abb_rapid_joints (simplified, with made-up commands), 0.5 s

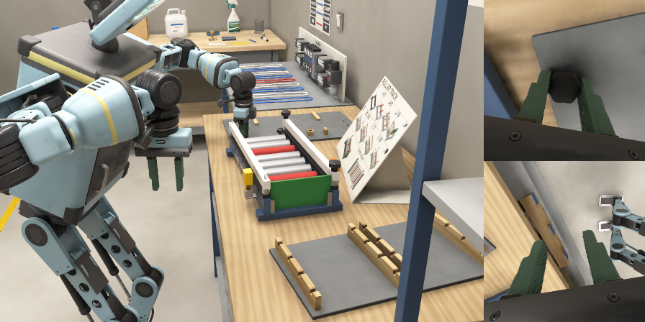R joints 133 72 -92 126 -74 100 138, 368 -328 222, 0 0 -100, -99 -14 0, 41. L joints 87 88 -80 119 82 -78 -151, 359 452 31, 0 0 -100, 5 100 0, 31. Torso joints 446. Base. Camera 735 -1192 682, -21 89 -41, 98 22 -2
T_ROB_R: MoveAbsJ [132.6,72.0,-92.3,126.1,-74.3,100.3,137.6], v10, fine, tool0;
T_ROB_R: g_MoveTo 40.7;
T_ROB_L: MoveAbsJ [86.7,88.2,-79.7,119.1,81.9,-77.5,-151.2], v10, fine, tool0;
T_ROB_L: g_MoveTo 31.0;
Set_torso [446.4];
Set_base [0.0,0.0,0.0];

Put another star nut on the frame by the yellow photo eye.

T_ROB_L: MoveAbsJ [89.2,89.3,-76.2,120.4,85.2,-82.6,-151.6], v30, fine, tool0;
T_ROB_L: g_MoveTo 20.6;
Set_base [0.0,0.1,0.0];
